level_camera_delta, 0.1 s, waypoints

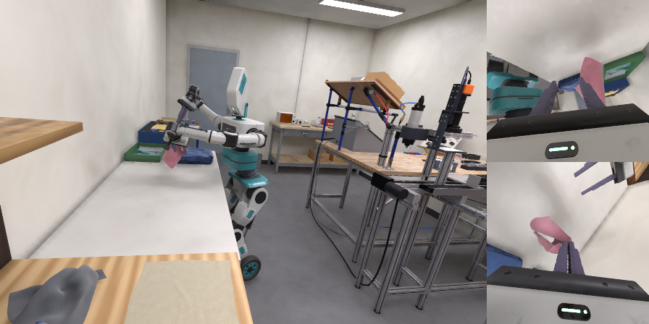R -422 262 1689, -29 85 -44, -60 -52 -61, 3. L -349 405 1457, 0 66 75, -99 -12 10, 56. Base. Camera 1455, 3 29 96, 100 -9 0

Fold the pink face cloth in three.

R500500500500491500497 L492499529512500496500 B499500500
